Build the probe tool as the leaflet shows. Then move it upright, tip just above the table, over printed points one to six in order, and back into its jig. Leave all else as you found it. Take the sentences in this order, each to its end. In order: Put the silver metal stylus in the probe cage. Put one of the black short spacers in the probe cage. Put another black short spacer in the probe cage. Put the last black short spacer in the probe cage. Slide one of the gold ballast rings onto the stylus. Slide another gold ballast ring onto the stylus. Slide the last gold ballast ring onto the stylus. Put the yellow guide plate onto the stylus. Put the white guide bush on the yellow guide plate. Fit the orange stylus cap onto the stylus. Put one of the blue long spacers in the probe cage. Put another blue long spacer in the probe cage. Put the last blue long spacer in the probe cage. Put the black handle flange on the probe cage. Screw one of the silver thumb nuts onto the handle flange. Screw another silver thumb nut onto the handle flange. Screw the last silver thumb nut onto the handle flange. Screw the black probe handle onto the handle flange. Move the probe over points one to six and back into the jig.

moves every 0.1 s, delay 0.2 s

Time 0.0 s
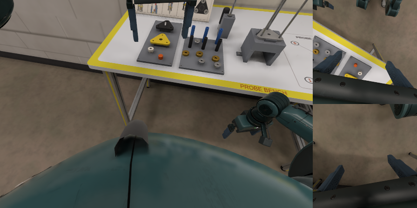C555 R584638311500600501401501487110e622574247 L501546336500600500401500486110e437512305 E493555

hold
E491490
E469466
E443439
E429424
E435431
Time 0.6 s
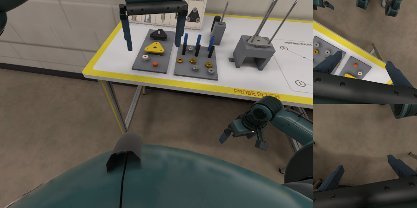C553 R581639314500600501401501483110e621575251 L497547335500600500402500483110e434513301 E491552

E458455
hold
hold
hold
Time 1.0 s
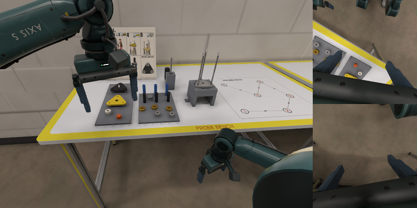C536 R556645328500600501410501457110e611581279 L469554326500600500410500456110e417520276 E475535

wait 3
R500499500 L500499500
R500496500e500496500 L500496500e500496500
R500491500e500491500 L500491500e500491500
R500485500e500485500 L500485500e500485500
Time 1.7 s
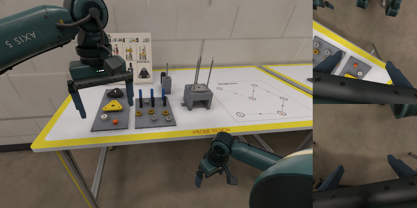C535 R554646329500600501410501455110e610581280 L467554325500600499411500455110e417520275 E474534

R500480500e500481500 L500480500e500481500
R500476500e501477500 L500475500e501477500
R500473500e501476501 L500473500e501475500
R500476500e501477500 L500476500e501477500
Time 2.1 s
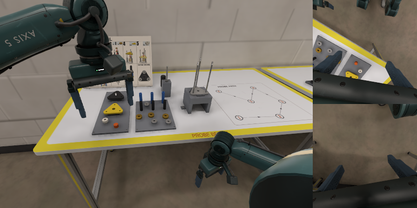C535 R554645329500600501410501455110e610580280 L467553325500600499411500455110e417518275 E474534

R500479500e500479500 L500479500e500479500
R500480500e500479500 L500480500e500479500
R500479500e500479500 L500479500e500479500
R500479500e500479500 L500479500e500479500
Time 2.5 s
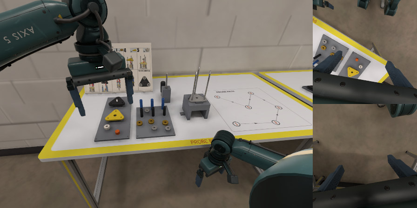C535 R554644329500600501410501455110e611581281 L467552325500600499411500455110e417519275 E474534

R500480500e500480500 L500480500e500480500
R500481499e500481500 L500482500e500481500
R500482500e500482500 L500483500e500482500
R500481500e500481500 L500481500e500481500
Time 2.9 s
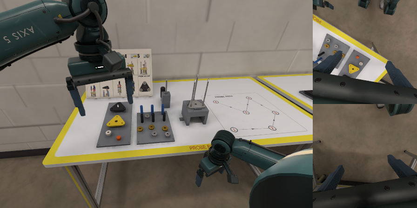C535 R554644329500600501410501456110e611580281 L467552325500600499411500455110e417518275 E474534

R500481500e500480500 L500480500e500480500
R500481500e500480500 L500480500e500480500
R500481500e500480500 L500481500e500480500
R500481500e499481500 L500481500e500481500
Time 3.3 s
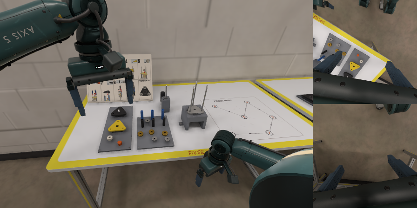C535 R554644329500600501410501455110e611580281 L467552325500600500411500455110e417519275 E474534

R500480500e500481500 L500480500e500481500
R500481500e500481500 L500481500e500481500
R500484500e499482499 L500484500e499482500
R500489500e498485499 L500489500e498486500
